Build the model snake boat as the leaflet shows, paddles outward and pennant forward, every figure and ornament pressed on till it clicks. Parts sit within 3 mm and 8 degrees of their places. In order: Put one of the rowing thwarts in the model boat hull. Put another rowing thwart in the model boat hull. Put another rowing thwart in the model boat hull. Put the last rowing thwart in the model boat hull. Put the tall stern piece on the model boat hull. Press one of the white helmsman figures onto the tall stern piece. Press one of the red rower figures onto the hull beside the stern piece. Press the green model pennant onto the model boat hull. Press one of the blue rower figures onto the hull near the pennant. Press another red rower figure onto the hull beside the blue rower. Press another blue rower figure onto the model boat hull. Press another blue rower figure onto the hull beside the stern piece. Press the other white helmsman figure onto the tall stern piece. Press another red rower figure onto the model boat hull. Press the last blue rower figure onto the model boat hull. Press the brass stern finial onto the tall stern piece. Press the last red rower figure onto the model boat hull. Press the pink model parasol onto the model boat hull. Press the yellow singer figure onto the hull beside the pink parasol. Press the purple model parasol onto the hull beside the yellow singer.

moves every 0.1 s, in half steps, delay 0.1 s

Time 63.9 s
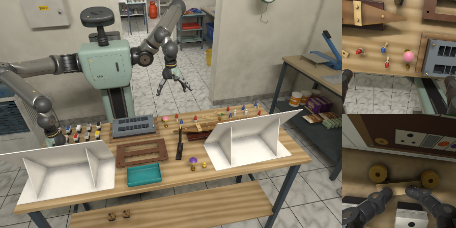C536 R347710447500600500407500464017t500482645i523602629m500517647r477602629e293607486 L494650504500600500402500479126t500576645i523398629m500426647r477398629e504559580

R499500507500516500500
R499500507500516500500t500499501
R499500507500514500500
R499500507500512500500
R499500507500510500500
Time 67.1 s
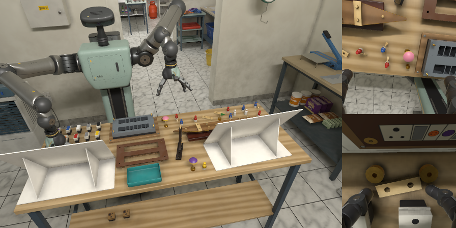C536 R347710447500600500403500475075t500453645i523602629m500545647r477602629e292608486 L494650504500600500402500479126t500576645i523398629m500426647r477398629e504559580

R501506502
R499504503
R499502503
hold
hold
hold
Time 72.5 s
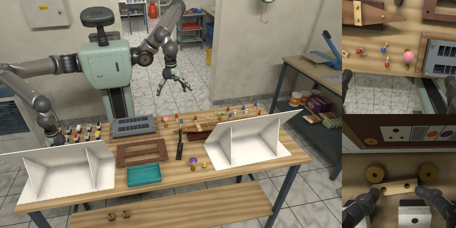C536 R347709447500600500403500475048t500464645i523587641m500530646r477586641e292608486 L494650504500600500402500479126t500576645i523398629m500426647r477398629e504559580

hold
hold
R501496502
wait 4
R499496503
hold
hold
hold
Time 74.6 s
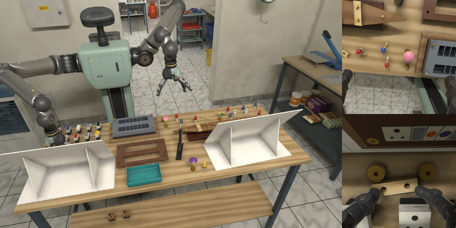C536 R347708447500600500403500475048t500464645i523587641m500530646r477586641e292607487 L494650504500600500402500479126t500576645i523398629m500426647r477398629e504559580

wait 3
R499496503
R499492503
R501490502
R501486502
R501484502
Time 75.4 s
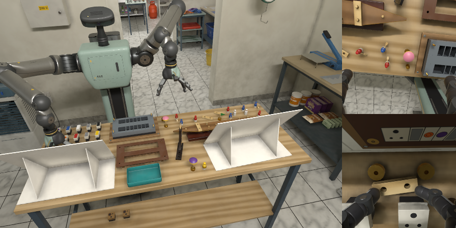C536 R347707447500600500403500476048t500464645i523587641m500530646r477586641e291607487 L494650504500600500402500479126t500576645i523398629m500426647r477398629e504559580

R499482503
R499482503
R499482503
R499484503
R501482502
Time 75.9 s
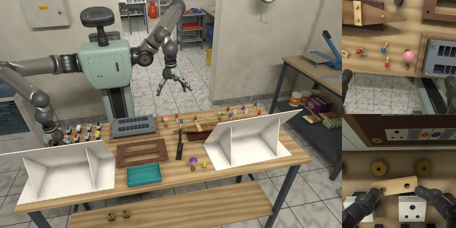C536 R347702448500600500403500475048t500464645i523587641m500530646r477586641e291605488 L494650504500600500402500479126t500576645i523398629m500426647r477398629e504559580

R501482502e506486500
R500482500
R498484501
R499484503
R499482503500502500500
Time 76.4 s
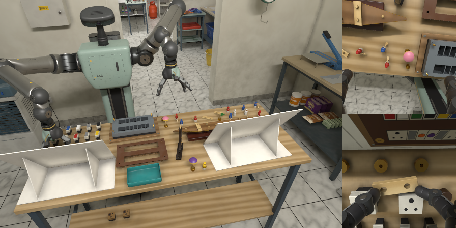C536 R347698447500600500403500475048t500464645i523587641m500530646r477586641e291602489 L494650504500600500402500479126t500576645i523398629m500426647r477398629e504559580

R501482502500512500500
R501484502500522500500
R501484502500528500500
R499482503500530500500
R499482503500528500500e508484503
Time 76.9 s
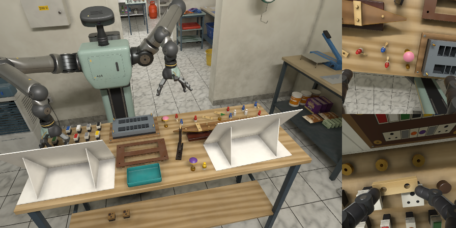C536 R347694448500600500400500492048t500464645i523587641m500530646r477586641e290601489 L494650504500600500402500479126t500576645i523398629m500426647r477398629e504559580

R502482504500528500500e510474504
R502482504501528502500e508482503
R502482504500528500500e504492500
R500484504500528500500
R499484503500528500500
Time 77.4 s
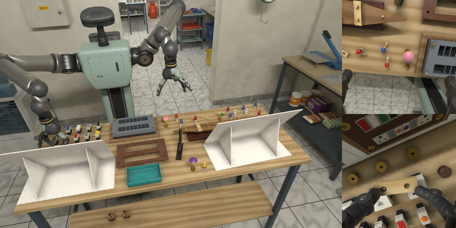C536 R348689448500600500402500519048t500464645i523587641m500530646r477586641e291597491 L494650504500600500402500479126t500576645i523398629m500426647r477398629e504559580

R499484503500528500500e505488502
R501482502500530500500e509478505
R502482504500528500500e508482503
R502482504500528500500
R499484503500528500500
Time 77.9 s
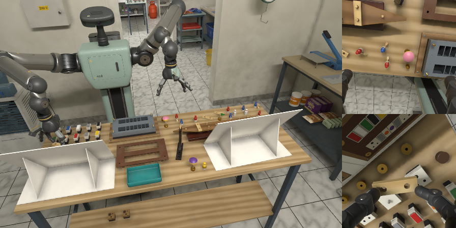C536 R348685448500600500411500545048t500464645i523587641m500530646r477586641e292593492 L494650504500600500402500479126t500576645i523398629m500426647r477398629e504559580

R499484503500528500500
R499484503500528500500e506486504
R500484504500530500500e509476507
R502482504500528500500e509482505
R500480504500528500500
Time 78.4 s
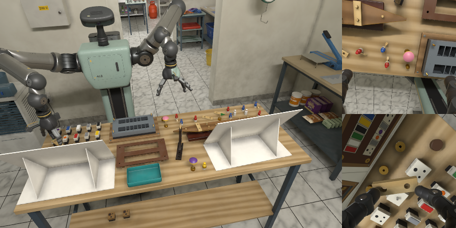C536 R348681449500600500426500568048t500464645i523587641m500530646r477586641e292590494 L494650504500600500402500479126t500576645i523398629m500426647r477398629e504559580

R500482504500528500500
R500484504500528500500
R502484504500530500500e508486503
R499484503500528500500e511476506
R502482504500528500500e509482505
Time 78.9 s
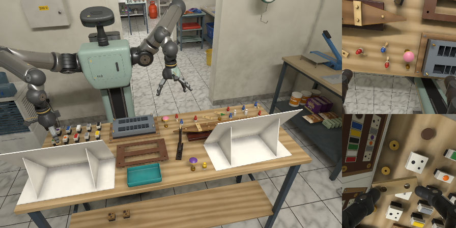C536 R348677449500600500448500585048t500464645i523587641m500530646r477586641e292586495 L494650504500600500402500479126t500576645i523398629m500426647r477398629e504559580

R500482504500528500500
R499482503500528500500
R499482503500528500500
R500484504500528500500
R500484506500528500500e507488506
